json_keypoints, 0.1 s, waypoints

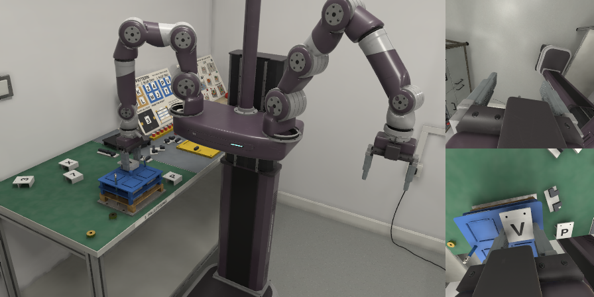R 182 -358 120, 0 0 -100, -100 1 0, 52. L 173 528 323, 0 0 -100, 0 -100 0, 94. Base. Camera 1167 547 817, -80 -42 -43, -48 88 4
{"right": {"points": [182.4, -358.4, 239.8, 218.4, -358.6, 119.8, 146.3, -358.0, 119.8]}, "left": {"points": [173.3, 528.5, 443.5, 173.3, 471.4, 323.5, 173.3, 585.4, 323.4]}, "base": [0.0, 0.0, 0.000]}

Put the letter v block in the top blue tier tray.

{"right": {"points": [182.3, -359.3, 239.9, 213.4, -358.7, 119.9, 151.3, -358.6, 119.9]}, "left": {"points": [173.2, 528.0, 443.7, 173.2, 470.9, 323.8, 173.2, 584.9, 323.7]}, "base": [1.1, 0.0, 0.000]}
